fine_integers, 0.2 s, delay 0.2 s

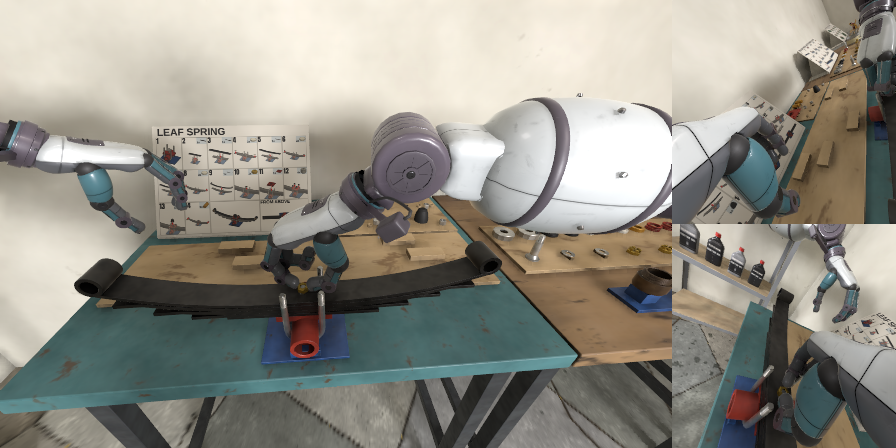R 576 25 100, 2 7 -100, 32 95 7, 2, tips 24 42 133, 27 73 135, 8 54 86. L 718 298 170, 17 -20 -97, -63 73 -26, 57, tips 21 -19 153, 30 -97 155, 6 -96 155. Base. Head -4 31. Camera 268 -6 400, 85 -6 -52, -7 -100 0
57642,2456,10016,5014,30915,1104,178,2367,4157,13316,2742,7303,13519,841,5448,8551,71841,29797,16960,-10521,28376,-3779,5702,2132,-1902,15286,2987,-9675,15477,584,-9613,15472,0,0,0,-695,5418

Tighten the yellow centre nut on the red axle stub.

57657,2496,9920,5004,30911,1091,319,2362,4045,13323,2692,7403,13531,842,5450,8610,71845,29801,16947,-10520,28377,-3775,5667,2129,-1928,15284,2984,-9662,15476,583,-9604,15473,-11,0,0,-691,5419
